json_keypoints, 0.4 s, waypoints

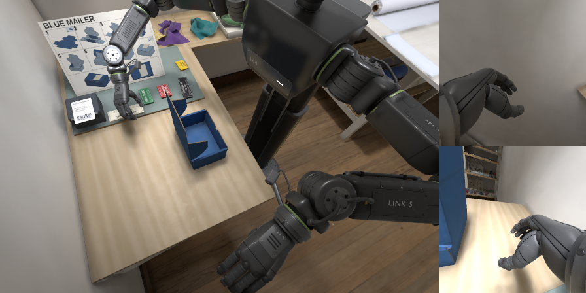R 481 -279 922, -22 39 -89, 75 65 10, 57, tips 13 5 104, 18 74 105, 3 74 105, -11 75 103, -23 75 91. L 566 321 1173, 51 0 -86, -86 0 -51, 31, tips 13 -18 104, 18 -62 105, 3 -61 105, -11 -62 102, -23 -63 92. Base. Camera 611 281 1597, -37 -32 -87, -77 64 9
{"right": {"points": [508.3, -326.5, 1028.8, 452.7, -304.2, 918.0, 510.2, -253.9, 925.8], "thumb": [12.7, 4.7, 104.1], "index": [17.8, 74.3, 105.0], "middle": [3.3, 74.1, 105.2], "ring": [-10.7, 74.8, 102.6], "little": [-23.1, 75.3, 91.4]}, "left": {"points": [505.1, 321.2, 1276.6, 543.8, 321.1, 1160.2, 587.9, 320.9, 1186.0], "thumb": [12.9, -17.6, 104.1], "index": [17.8, -61.6, 105.4], "middle": [3.1, -61.0, 105.5], "ring": [-11.0, -62.0, 102.1], "little": [-22.8, -63.2, 91.9]}, "base": [0.0, 0.0, 0.000]}

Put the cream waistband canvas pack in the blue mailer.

{"right": {"points": [507.2, -373.5, 1000.0, 472.4, -396.3, 878.9, 513.7, -317.3, 885.1], "thumb": [12.6, -3.7, 104.1], "index": [17.8, 82.0, 105.0], "middle": [3.2, 82.2, 105.2], "ring": [-10.8, 82.5, 102.4], "little": [-23.0, 82.5, 88.8]}, "left": {"points": [505.0, 321.1, 1276.6, 543.5, 321.0, 1160.1, 587.9, 320.8, 1186.1], "thumb": [13.0, -17.3, 104.3], "index": [17.8, -61.4, 105.4], "middle": [3.1, -61.7, 105.3], "ring": [-11.0, -62.1, 102.1], "little": [-22.9, -63.1, 91.9]}, "base": [-0.1, 0.0, 0.000]}
